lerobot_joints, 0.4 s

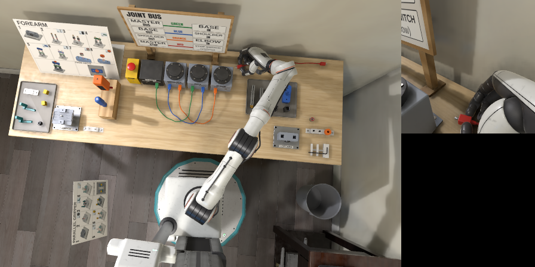R joints 29 57 52 27 82 -74, 780 -173 800, -13 51 -85, 97 25 0, 2, tips 24 49 155, 26 82 158, 9 61 105, -14 57 94, -30 55 85. Torso joints 357. Base. Camera 218 8 2205, 14 1 -99, 5 -100 0
{"j1.pos": 29.4, "j2.pos": 57.0, "j3.pos": 51.6, "j4.pos": 26.8, "j5.pos": 81.7, "j6.pos": -74.4, "grip.pos": 1, "thumb_x.pos": 24.2, "thumb_y.pos": 48.6, "thumb_z.pos": 155.1, "index_x.pos": 26.0, "index_y.pos": 82.1, "index_z.pos": 157.6, "middle_x.pos": 8.8, "middle_y.pos": 61.5, "middle_z.pos": 105.4, "ring_x.pos": -13.8, "ring_y.pos": 57.2, "ring_z.pos": 94.0, "little_x.pos": -30.4, "little_y.pos": 55.5, "little_z.pos": 84.7, "t1.pos": 357.2, "forward.pos": 0.0, "left.pos": 0.0, "turn_left.pos": 0.0}

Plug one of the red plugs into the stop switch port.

{"j1.pos": 29.4, "j2.pos": 57.0, "j3.pos": 51.6, "j4.pos": 26.8, "j5.pos": 81.7, "j6.pos": -74.4, "grip.pos": 0, "thumb_x.pos": 27.7, "thumb_y.pos": 71.5, "thumb_z.pos": 142.8, "index_x.pos": 30.7, "index_y.pos": 59.2, "index_z.pos": 143.2, "middle_x.pos": 9.0, "middle_y.pos": 61.3, "middle_z.pos": 97.0, "ring_x.pos": -13.8, "ring_y.pos": 57.3, "ring_z.pos": 86.9, "little_x.pos": -28.9, "little_y.pos": 57.3, "little_z.pos": 78.0, "t1.pos": 357.2, "forward.pos": 0.1, "left.pos": 0.1, "turn_left.pos": 0.0}
